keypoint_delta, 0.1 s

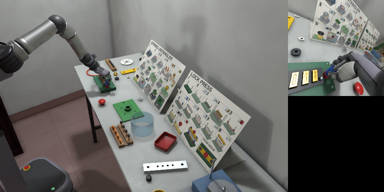R -250 814 1368, 9 97 21, 93 -1 -36, 13, tips 13 25 105, 20 49 105, 5 52 105, -9 36 46. Base. Camera 887, -1 57 82, 100 2 0

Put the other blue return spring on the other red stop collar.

R500502499512499496489499505t500505499i500498499m500498499r500500500 B500500500
